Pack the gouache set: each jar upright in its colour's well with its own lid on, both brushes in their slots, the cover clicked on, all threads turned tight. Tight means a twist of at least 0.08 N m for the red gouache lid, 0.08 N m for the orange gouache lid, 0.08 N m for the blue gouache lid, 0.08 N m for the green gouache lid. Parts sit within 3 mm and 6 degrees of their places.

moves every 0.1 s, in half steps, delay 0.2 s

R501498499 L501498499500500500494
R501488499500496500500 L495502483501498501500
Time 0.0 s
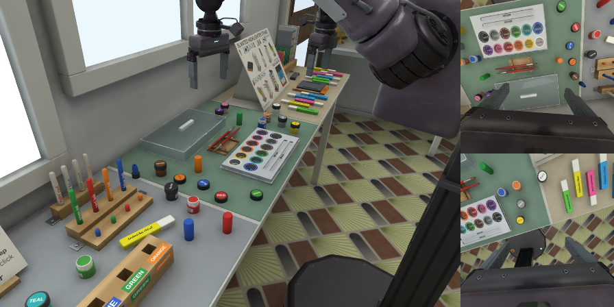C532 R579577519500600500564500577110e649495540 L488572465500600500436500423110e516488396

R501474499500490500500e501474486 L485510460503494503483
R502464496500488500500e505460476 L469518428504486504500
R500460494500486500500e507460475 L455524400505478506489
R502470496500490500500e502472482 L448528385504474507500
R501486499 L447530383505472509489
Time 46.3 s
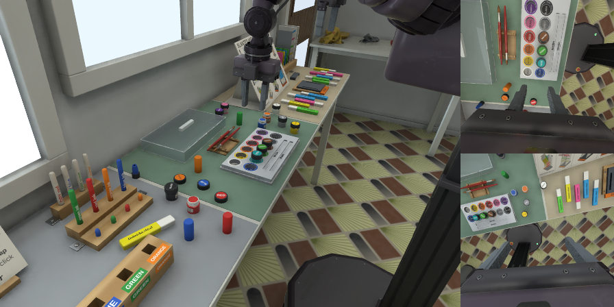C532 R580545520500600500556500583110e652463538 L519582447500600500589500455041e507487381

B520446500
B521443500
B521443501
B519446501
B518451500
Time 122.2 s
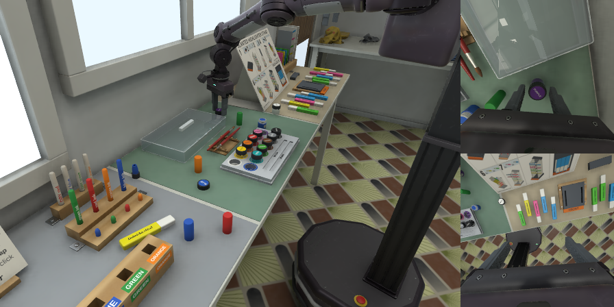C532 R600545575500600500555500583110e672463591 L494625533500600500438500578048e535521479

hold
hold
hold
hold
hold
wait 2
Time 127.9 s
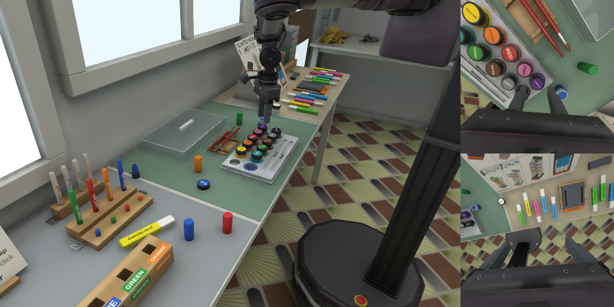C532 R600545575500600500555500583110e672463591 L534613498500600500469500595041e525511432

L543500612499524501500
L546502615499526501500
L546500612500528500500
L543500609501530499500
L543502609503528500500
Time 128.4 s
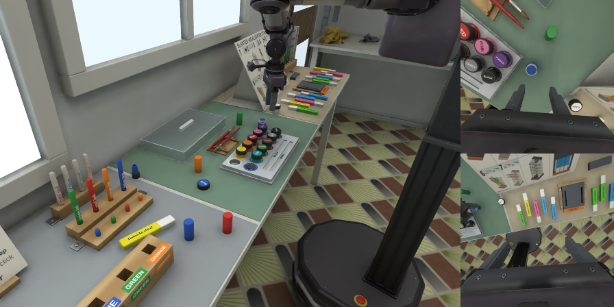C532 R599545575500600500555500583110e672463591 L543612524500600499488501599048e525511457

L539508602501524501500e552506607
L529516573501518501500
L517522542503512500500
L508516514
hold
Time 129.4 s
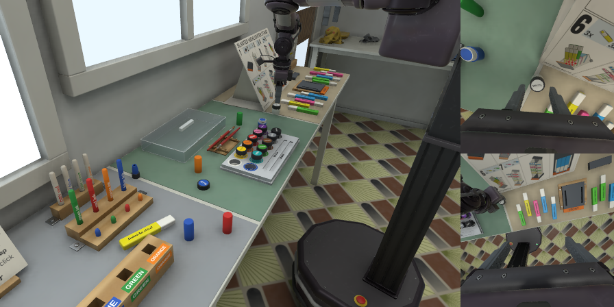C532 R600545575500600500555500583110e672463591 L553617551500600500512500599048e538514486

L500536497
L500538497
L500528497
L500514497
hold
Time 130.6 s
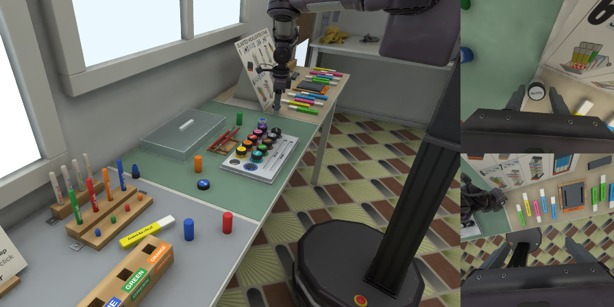C532 R600545575500600500555500583110e672463591 L553625552500600500512500599045e540519488

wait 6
L500500494
hold
hold
hold
L499470496
L499438493
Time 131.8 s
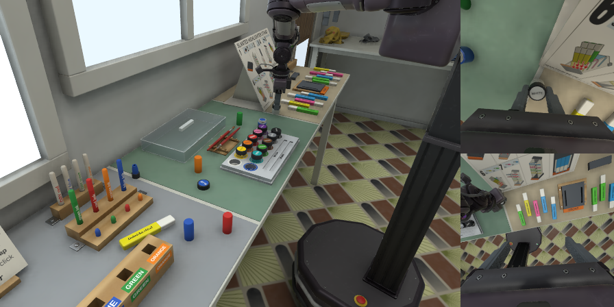C532 R600545575500600500555500583110e672463591 L553625551500600500512500599034e540519488

L491412476500496500500
L480406448500492500500
L464430414500486500500e453456419
L453464386499482499500
L446488373499480499500
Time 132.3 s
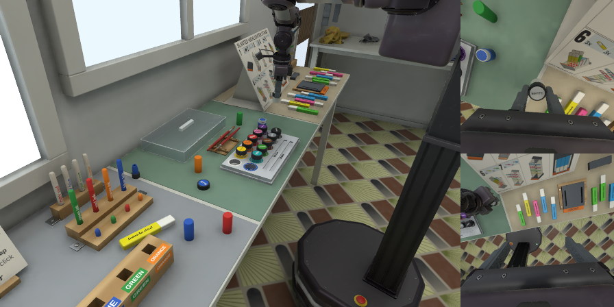C532 R600545575500600500555500583110e672463591 L551608546500600500508500600034e533510480

L446498373500478500500
L447500375500474500500
Re494500500 L447498375500474500500e495492377
L447498375499474501500
L449498376500472500500
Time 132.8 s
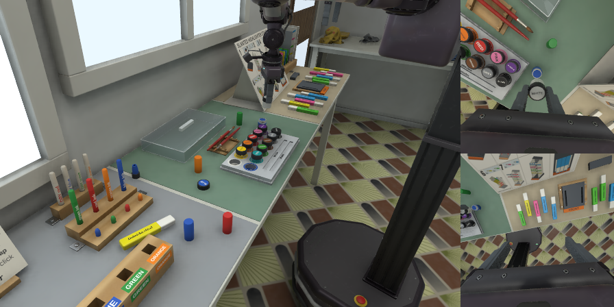C532 R599545575500600500555500583110e672463591 L536604513500600501488499599034e524506446

L449500376499474499500
L447500375499474499500
L447500375499474501500
L447500375499476501500
L449506376499478501500
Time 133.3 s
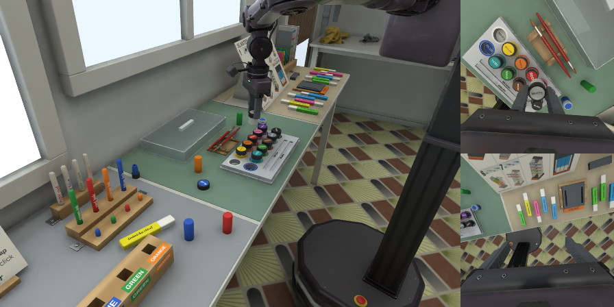C532 R599545575500600500555500583110e672463591 L522604478501600500463500593034e531506411

L454516388500482500500
L469534425500486500500
L487546468499492501500
L499530493
L503508500
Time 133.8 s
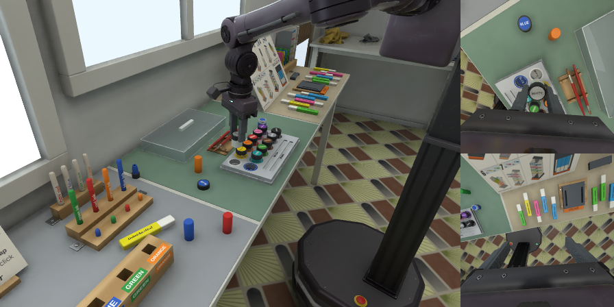C532 R599545574500600500555500583110e672463591 L509608448501600501446500584034e545508392

hold
hold
hold
L501498501
hold
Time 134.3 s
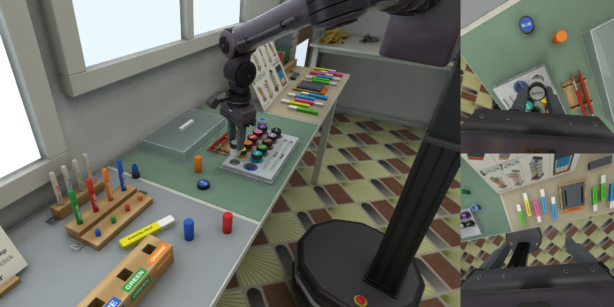C532 R599545575500600500555500583110e672463591 L508613447500600500445500584034e544508392

hold
L503498500500498500500
L503504500
L504528502
L504550504
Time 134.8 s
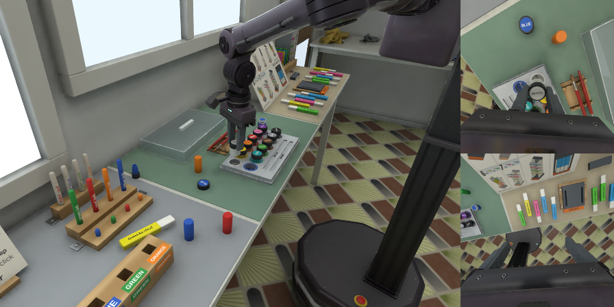C532 R599545575500600500555500583110e672463591 L508613447500600500445500583034e544508392

L503550503e478502523
L501538501501500501510e482500522
L503518500500500500507
L504504499500500500500
hold
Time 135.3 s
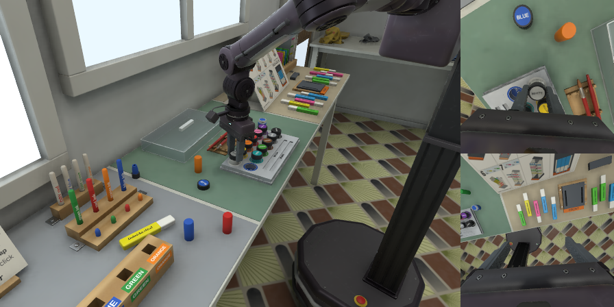C532 R599545575500600500555500583110e672463591 L508624448500600500445500583034e540509397

hold
hold
hold
L503496500
hold
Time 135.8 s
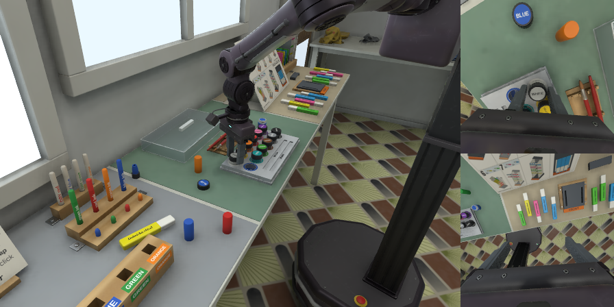C532 R599545575500600500555500583110e671463591 L508625447500600500445500583041e540509398

hold
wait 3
L503498503
hold
L504498502
hold
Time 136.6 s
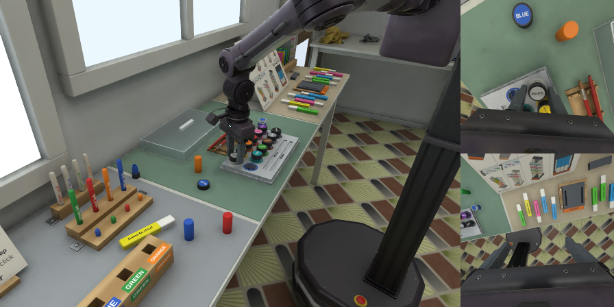C532 R599545575500600500555500583110e672463591 L508624448500600500445500583041e540509398

hold
L503492500
L503468500
L501444501
L503446500
L496462493500500500507
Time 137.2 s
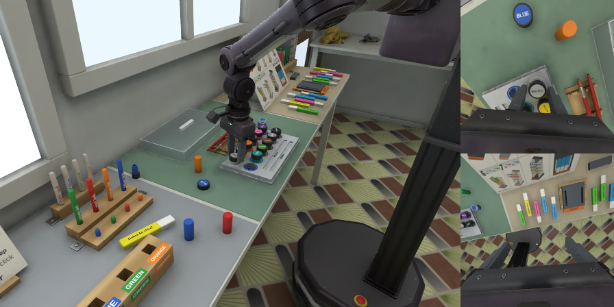C532 R599545575500600500555500583110e672463591 L508622448500600500445500583041e541509396

L466482457500494500500
L434498422500486500500
L421506405499482499500
L422506406500480500500
L441510427499484501500
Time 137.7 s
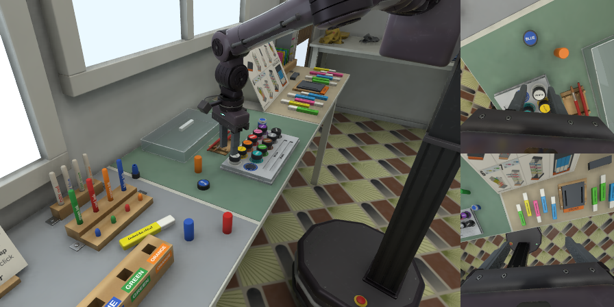C532 R600545575500600500555500583110e671463591 L501614439500600500440500580041e545508391

L464514452499492501500
L484508479
L499502496499498501500
hold
L503498500
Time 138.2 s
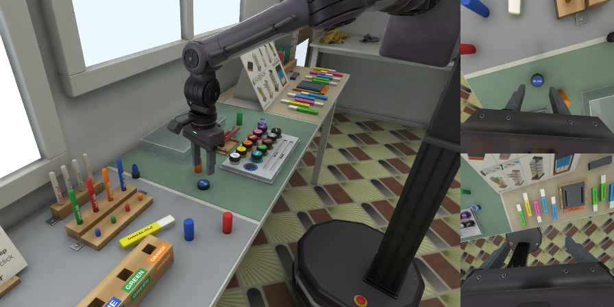C532 R599545575500600500555500583110e672463591 L486617422501600500432500573048e543509393

L503500500
L503516500
L503534500
L503548503
L503552503
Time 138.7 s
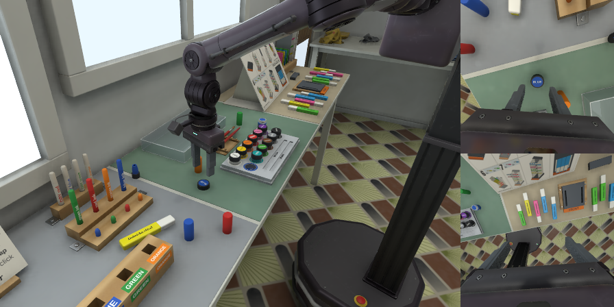C532 R599545575500600500555500583110e672463591 L486619422500600500431500572048e543509394

L503542500
L503526500
L503510500501500501500
hold
hold
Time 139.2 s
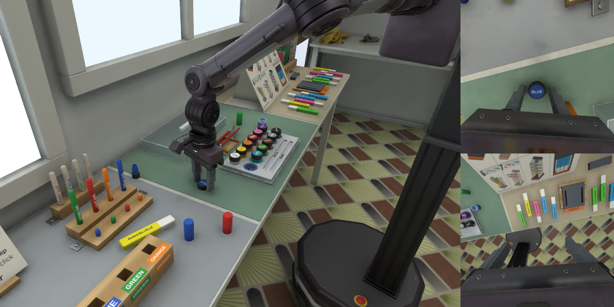C532 R599545575500600500555500583110e672463591 L486631422500600500431501573048e539512399

L503498500500500500476
hold
hold
hold
hold
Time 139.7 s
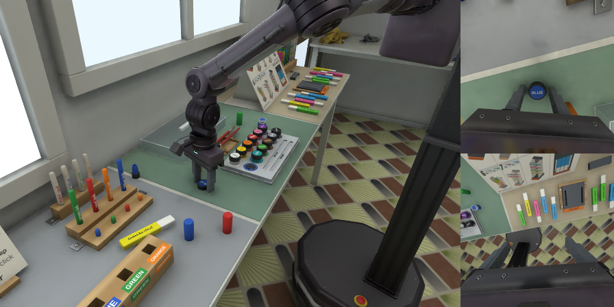C532 R599545575500600500555500583110e672463591 L486631422500600500431500573048e539512399

hold
hold
hold
L501472501
L503442503
L511416515500494500500
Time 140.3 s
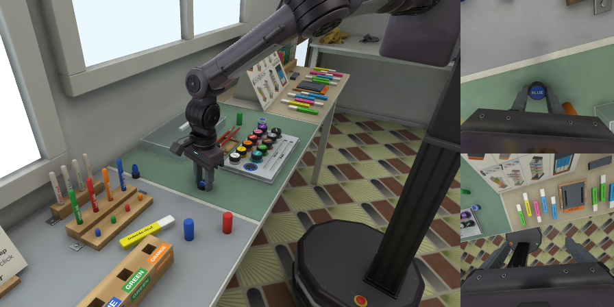C532 R599545575500600500555500583110e672463591 L486631422500600500431500573034e539512399

L521406535500484500500
L538428568500468500500
L551458597499456499500
L556482611499446499500
L557494616500440500500e467496538
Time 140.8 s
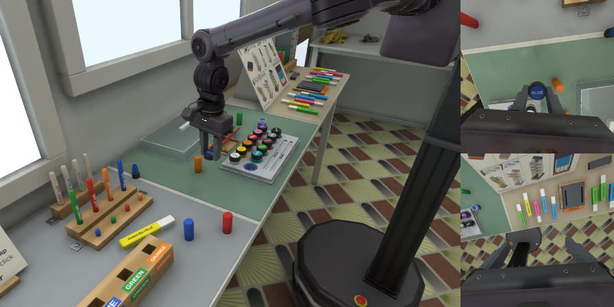C532 R600545574500600500555500583110e672463591 L492611433499600500419499559034e545508392

L559498614501436499500e461496549
L559498612501434499500e458498558
L560498610500432500500e459502565
L559498612500430500500e458506576
L560498613500430500500e461512585
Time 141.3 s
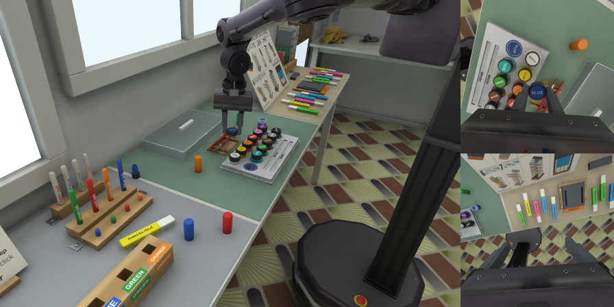C532 R599545575500600500555500583110e671463592 L507610465500600500400500504034e536508403

L557498613501430501500e465510592
L559498612500434500500
L559498612501438499500
L557500610503444500500
L554504603501450501500
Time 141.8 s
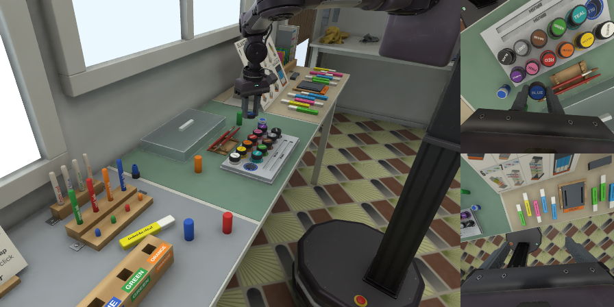C532 R599545575500600500555500583110e672463591 L523610496500600500417500444034e526510426

L541514577500462500500
L525522545500476500500
L511514517
L503504500
Le500494506
